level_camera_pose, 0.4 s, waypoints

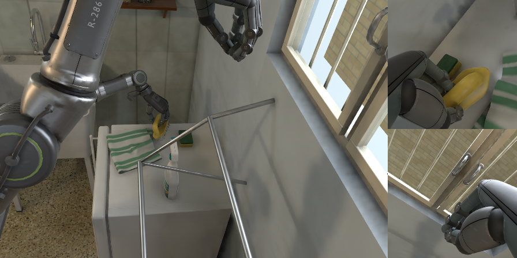R 90 270 515, 27 96 4, 95 -28 14, 0, tips 18 54 146, 27 61 150, 5 59 148, -15 61 145, -33 63 130. L -63 1107 1242, 0 100 0, -95 0 30, 4, tips 19 -43 147, 25 -66 148, 5 -64 147, -15 -68 144, -33 -68 130. Camera 1190, 7 67 74, 99 -11 0
R523567379527596504595472514000t500500500i500500500m500500500r500500500l500500500 L484777561500600500405500530004t500500500i500500500m500500500r500500500l500500500

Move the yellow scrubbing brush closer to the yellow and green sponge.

R523567379527596504595472514001t503524489i496483492m500494497 L484771561500600500405500530000t499487496i499508497m500501500r500501499l502502499
